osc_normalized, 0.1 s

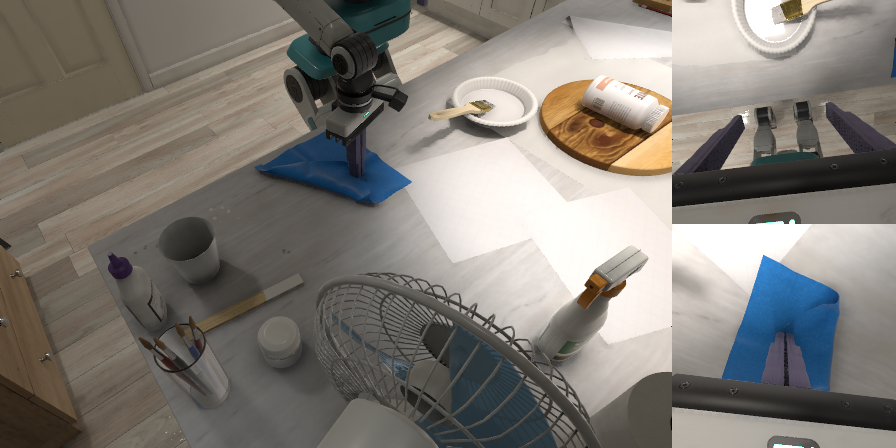R 523 -427 14, 0 1 -100, 28 -96 -1, 2. L 370 -40 223, 0 0 -100, 0 -100 0, 128. Camera 1054 -862 658, -52 37 -77, 61 79 -4

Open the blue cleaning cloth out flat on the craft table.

[0.000, 0.000, 0.000, 0.000, 0.000, 0.000, 0.92, 0.000, 0.000, 0.000, 0.000, 0.000, 0.000, -1.00]
